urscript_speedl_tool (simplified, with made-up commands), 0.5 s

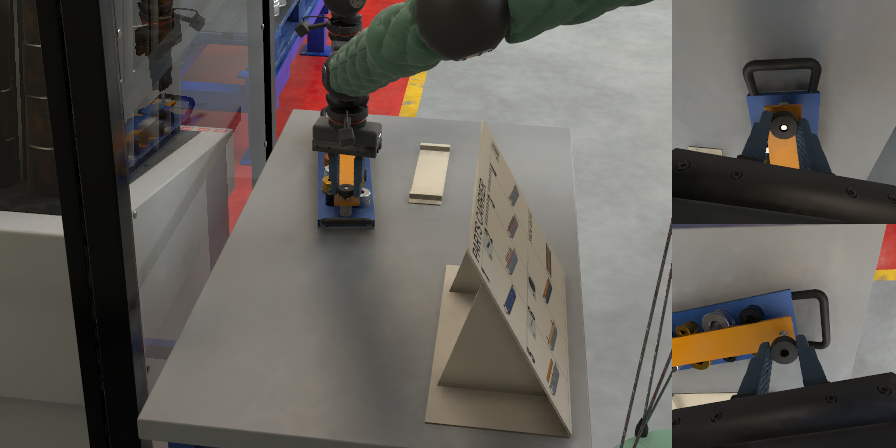R 22 842 2124, 0 100 0, -5 0 100, 29. L 25 865 1743, 0 100 0, -97 0 26, 29. Base. Camera 939, 0 47 88, 100 -1 0

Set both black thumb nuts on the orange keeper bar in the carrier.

right: speedl(in_tool([0.003, -0.002, 0.009, 0.00, 0.00, 0.00]), a=5)
right: rq_move(216)
left: speedl(in_tool([0.000, 0.000, 0.000, 0.00, 0.00, 0.00]), a=5)
left: rq_move(216)
set_base([0.000, 0.000, 0.000])
